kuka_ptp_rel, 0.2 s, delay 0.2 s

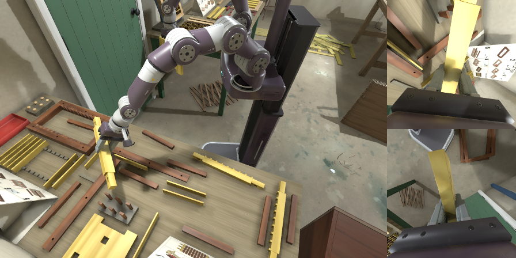R joints 7 20 24 102 1 34 38, 431 -229 267, 0 0 -100, 70 71 0, 22. L joints 25 48 33 58 -3 3 -83, 625 452 190, 56 26 -79, 68 39 61, 35. Torso joints 832. Base. Camera 261 903 845, 2 -66 -75, -100 -4 2

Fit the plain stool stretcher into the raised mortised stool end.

R: PTP_REL {A1 -0.04, A2 -0.03, A3 -0.02, A4 0.05, A5 -0.02, A6 -0.01, A7 0.05}
R: GRIP(0.0)
L: PTP_REL {A1 -4.79, A2 -0.19, A3 2.66, A4 0.26, A5 -3.26, A6 -9.65, A7 0.66}
L: GRIP(0.1)
